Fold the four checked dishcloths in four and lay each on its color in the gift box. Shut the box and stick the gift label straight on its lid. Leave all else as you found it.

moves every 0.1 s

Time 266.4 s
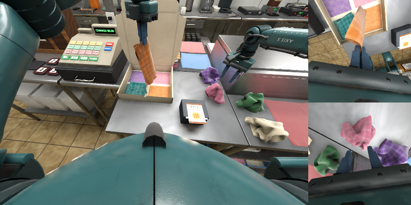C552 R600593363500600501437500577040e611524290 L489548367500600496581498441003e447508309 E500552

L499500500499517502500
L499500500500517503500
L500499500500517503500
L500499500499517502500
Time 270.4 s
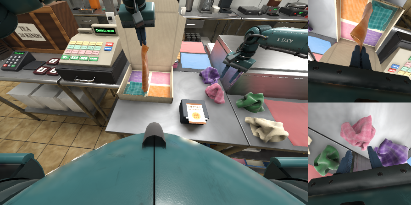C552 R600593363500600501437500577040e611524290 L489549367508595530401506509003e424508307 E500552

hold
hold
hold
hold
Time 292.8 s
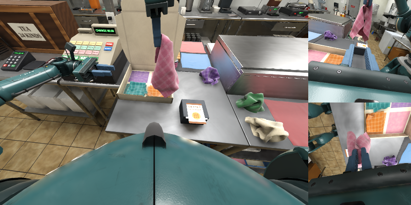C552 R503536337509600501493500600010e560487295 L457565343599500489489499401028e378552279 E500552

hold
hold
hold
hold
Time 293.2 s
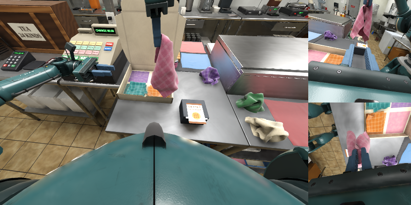C552 R503536337509600501493500600010e560487295 L457565343599500489489499401028e378552279 E500552

hold
hold
hold
hold
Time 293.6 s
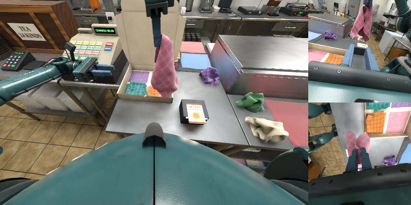C552 R503536337509600501493500600010e560487295 L457565343599500489489499401028e378552279 E500552

hold
hold
hold
hold
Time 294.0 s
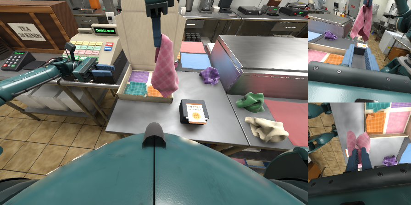C552 R503536337509600501493500600010e560487295 L457565343599500489489499401028e378552279 E500552

hold
hold
hold
hold
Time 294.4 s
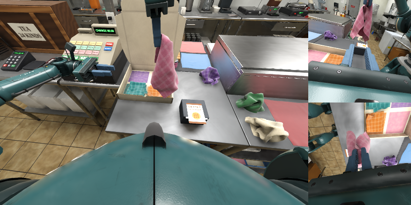C552 R503536337509600501493500600010e560487295 L457565343599500489489499401028e378552279 E500552

hold
hold
L513504500500498499505
L526508501500496498500
L532510501500495498500
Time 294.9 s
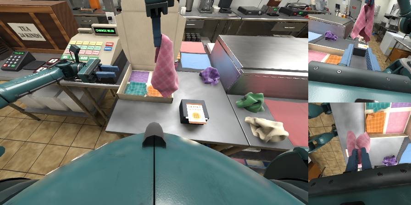C552 R503536337509600501493500600010e561487295 L463567343600499492492499400033e379553279 E500552

L531510501500495499497
L529510500500495499500
L529510500500495499500e506507505
L530509500500495498500e507508506
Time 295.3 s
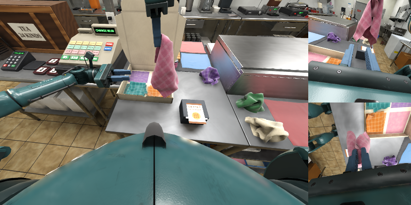C552 R502536337509600501493500600010e560487295 L476571343600497500500499400030e381557281 E500552

L531510500500495498500
L531511500500495499500
L530509501500496499500
L530509501500496498500
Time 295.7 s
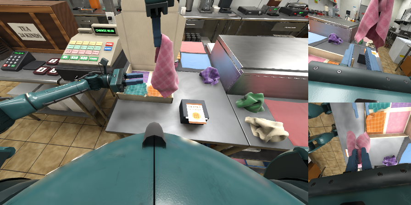C552 R503536337509600501493500600010e560487295 L489575343600494506506499400030e386563284 E500552

L528509501500495498500
L517506500
hold
hold
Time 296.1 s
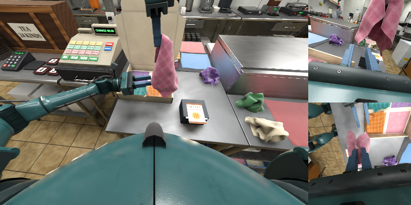C552 R502536337509600501493500600010e560487295 L497578344599492511511499401030e390567286 E500552

hold
L508500501500500500503
L517499501500500499500
L521499502500500498495
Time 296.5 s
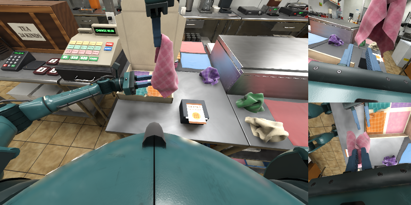C552 R503536337509600501493500600010e560487295 L500577344599492511511499401033e392568287 E500552

L520500502e513504510
L520500502501500499500
L518499502501500499505
L511500501
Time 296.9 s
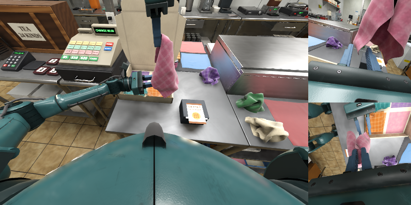C552 R503536337509600501493500600010e560487295 L509577345599490510510500401032e398571291 E500552

hold
L500500500
hold
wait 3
L500500500500500500472
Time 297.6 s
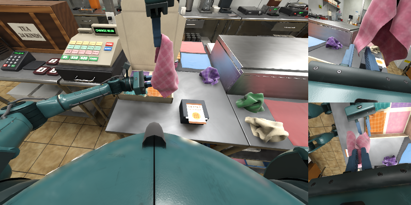C552 R503536337509600501493500600010e560487295 L510577345599490510510500401028e398571291 E500552

hold
hold
hold
hold
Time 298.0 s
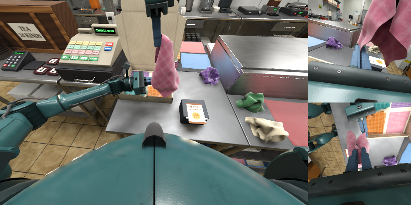C552 R503536337509600501493500600010e560487295 L510577345599490510510500401002e398571291 E500552

hold
hold
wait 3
R502503500500500504500 L497495500499501506500
R504507500500501508500 L493490500499501513500
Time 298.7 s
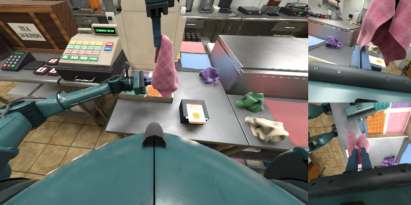C552 R503537337507600501493500600010e562487295 L510577345599493510510499400002e398568292 E500552

R506509500499502509500 L491488499499501517500
R506510499499502509500 L491489498499502517500
R505509499500501509500 L490490499499502516500
R505508499500501509500 L490490500499502516500
